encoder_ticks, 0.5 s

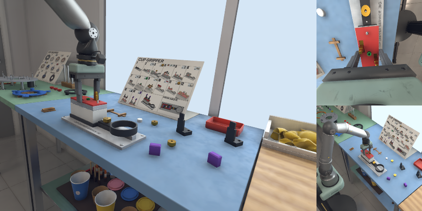R joints 4 15 4 117 -1 48 90, 466 -8 97, 0 0 -100, -100 -1 0, 58. Torso joints 475. Base. Camera 116 -573 246, 79 56 -25, 59 -80 8
2098,2217,2090,3382,2035,2595,3067,58,475,0,0,2048

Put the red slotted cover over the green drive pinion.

2098,2217,2091,3382,2034,2595,3064,73,475,0,0,2048
